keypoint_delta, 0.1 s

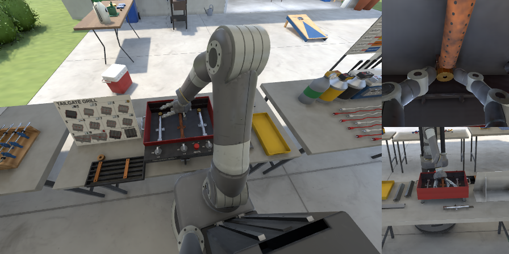R -78 681 612, -19 90 39, -97 -11 -21, 24, tips 0 -26 176, 30 124 157, 0 22 178, -30 125 157. Base. Head -15 55. Camera 774, 0 82 57, 100 0 0

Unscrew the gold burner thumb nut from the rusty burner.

R500500500483498496515501503t500504499i500501500m500492498r500500500 B500500500 E499500
